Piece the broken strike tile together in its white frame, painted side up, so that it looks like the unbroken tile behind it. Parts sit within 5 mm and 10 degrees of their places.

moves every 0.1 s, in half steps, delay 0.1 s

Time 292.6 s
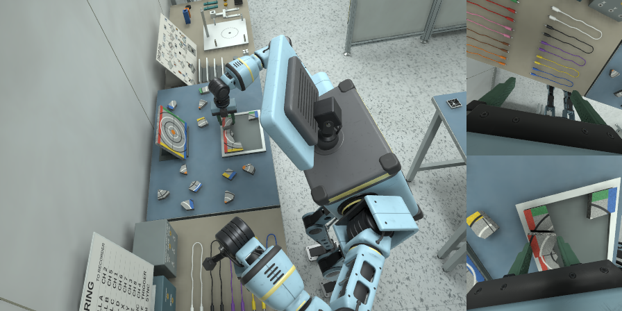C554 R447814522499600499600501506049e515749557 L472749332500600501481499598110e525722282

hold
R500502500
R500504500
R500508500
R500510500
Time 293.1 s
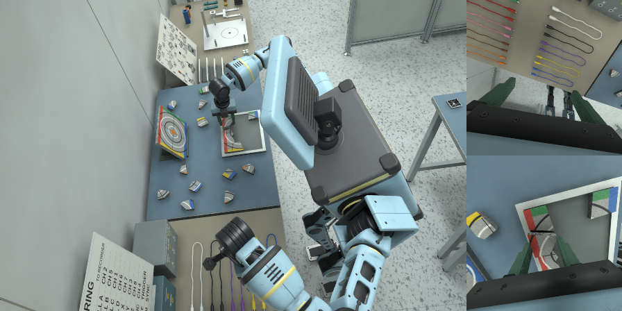C554 R447815522500600499600501506049e515749557 L472749332500600501481499598110e525722282

R500510500
R500510500
R500510500
R500510500
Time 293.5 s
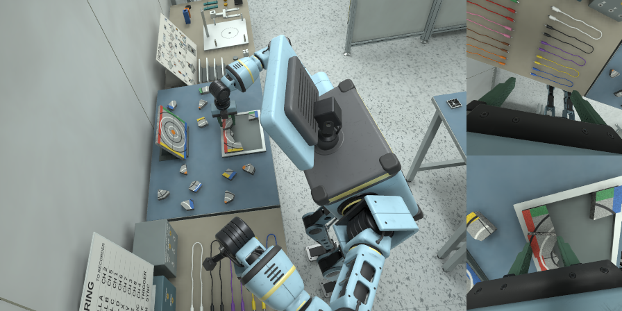C554 R447817522499600499600501506049e514750557 L472749332500600501481499598110e525722282

R500510500
R500508500
R500508500
R500508500
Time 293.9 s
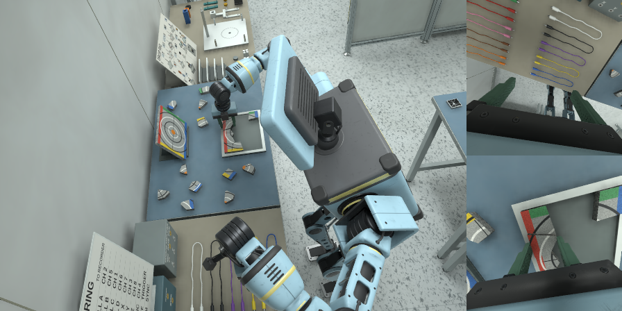C554 R447819522500600499600500505049e514750557 L472749332500600501481499598110e525722282

R498506499
hold
R500500500
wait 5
R500500500500500500517
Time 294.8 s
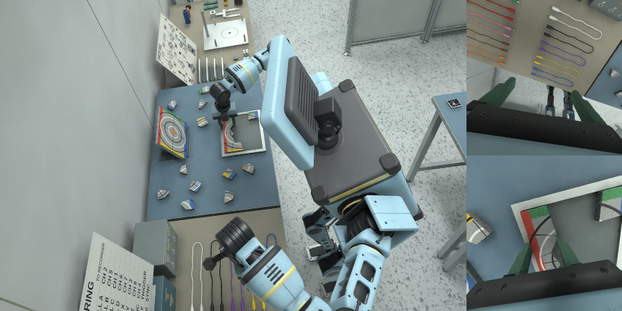C554 R447820522499600499600501506049e514750557 L472749332500600501481499598110e525722282

hold
hold
hold
hold
R499488502500496500500
